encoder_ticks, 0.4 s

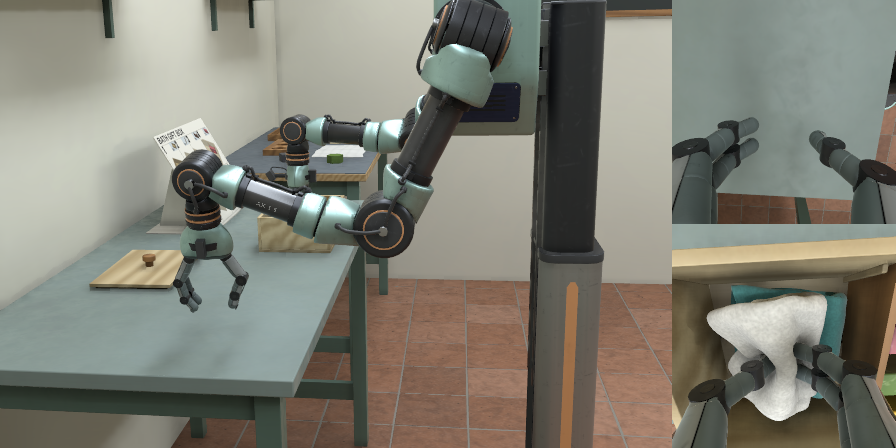R joints 15 38 77 36 -94 83, 480 -496 59, 0 0 -100, -1 -100 0, 14, tips 0 -16 144, 12 16 145, -12 16 146. L joints 19 0 91 11 -110 4, 512 198 85, -1 -17 -98, -100 -1 1, 50, tips 0 34 146, 12 -33 147, -12 -33 147. Torso joints 800. Base. Camera 110 1551 563, 13 -96 -24, -99 -13 -2
2222,2475,2923,2456,974,2989,14,0,-16,144,12,16,145,-12,16,146,2268,2050,3079,2171,798,2098,50,0,34,146,12,-33,147,-12,-33,147,800,0,0,2048

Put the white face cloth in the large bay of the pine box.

2222,2474,2920,2457,975,2987,28,0,-25,146,12,23,147,-12,23,147,2268,2050,3078,2171,798,2098,50,0,35,146,12,-32,147,-12,-33,147,800,0,0,2048
